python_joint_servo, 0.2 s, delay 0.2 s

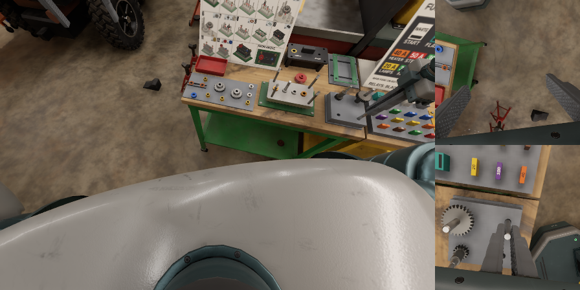R joints 91 106 -95 114 88 -87 -58, 322 -647 86, -1 0 -100, -91 40 1, 11. L joints 107 39 -89 85 -78 103 -133, 657 267 294, 0 0 -100, 0 100 0, 128. Torso joints 680. Head -10 69. Camera 109 -11 553, 35 -6 -93, -17 -98 0
right.servo_j([1.593, 1.852, -1.651, 1.989, 1.541, -1.522, -1.016])
right.gripper.move(0.011)
left.servo_j([1.862, 0.683, -1.545, 1.476, -1.362, 1.799, -2.321])
left.gripper.move(0.128)
torso.move(0.680)
head.move(-0.176, 1.201)

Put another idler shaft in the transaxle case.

right.servo_j([1.602, 1.855, -1.589, 1.990, 1.568, -1.587, -1.020])
right.gripper.move(0.000)
